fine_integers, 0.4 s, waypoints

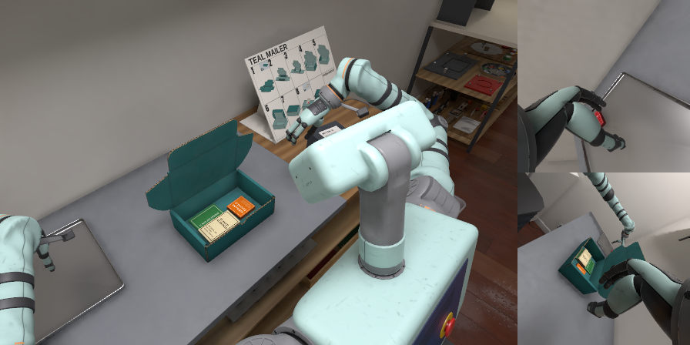R 444 -235 1044, 28 9 -96, 17 98 14, 36, tips 12 15 104, 17 64 105, 4 64 105. L 653 382 933, 0 3 -100, -99 13 1, 62, tips 13 -3 105, 17 -77 106, 4 -77 105. Base. Camera 23 332 1575, 52 -51 -68, -70 -71 0
44431,-23471,104369,2703,28494,1642,3599,1238,1510,10426,1746,6384,10488,368,6353,10494,65254,38224,93319,-20557,23487,450,6155,1269,-266,10512,1729,-7685,10566,358,-7676,10538,0,0,0

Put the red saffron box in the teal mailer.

44427,-23477,104363,2700,28496,1643,3623,1221,1489,10424,1749,6389,10485,370,6360,10490,72828,43734,89898,-20676,23294,395,6171,1281,-242,10511,1725,-7703,10564,358,-7722,10538,-3,0,-1
